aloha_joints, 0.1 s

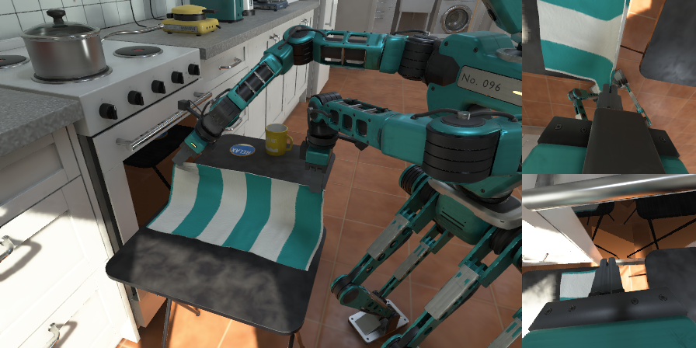R joints 93 52 -119 77 50 -54 -92, 613 -459 704, 52 -44 -73, -63 -77 2, 2. L joints 84 -19 -98 71 88 -80 47, 336 -193 699, -2 -3 -100, -70 -71 4, 2. Torso joints 10. Camera 756 357 1160, -37 -76 -53, -90 43 1
[1.471, -0.339, -1.711, 1.245, 1.538, -1.404, 0.816, 0.02, 1.628, 0.904, -2.077, 1.346, 0.871, -0.940, -1.607, 0.02, 0.010]

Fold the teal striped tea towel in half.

[1.446, -0.225, -1.683, 1.280, 1.558, -1.375, 0.730, 0.00, 1.611, 0.809, -2.089, 1.276, 0.865, -0.934, -1.618, 0.00, 0.010]
